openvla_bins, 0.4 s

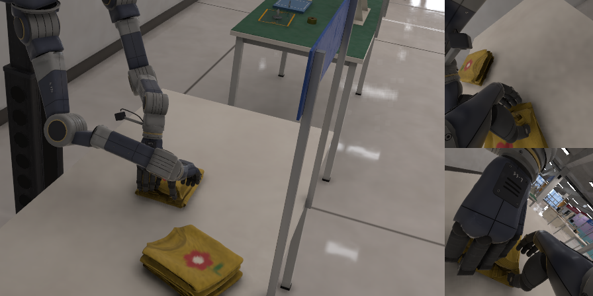R -129 122 1771, -1 74 67, 41 -61 68, 50, tips 15 14 124, 21 79 125, 4 79 125, -13 80 122, -28 82 109. L -240 96 1791, -12 74 66, 2 -66 75, 50, tips 15 -14 124, 21 -80 126, 4 -79 125, -12 -80 122, -28 -81 109. Base. Camera 1051, 11 -86 -50

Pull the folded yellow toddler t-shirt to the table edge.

128 126 126 107 122 135 135 128 128 128 128 128 128 128 128 128 128 128 128 128 128 128 128 126 126 106 126 127 135 128 128 128 128 128 128 128 128 128 128 128 128 128 128 128 128 128 128
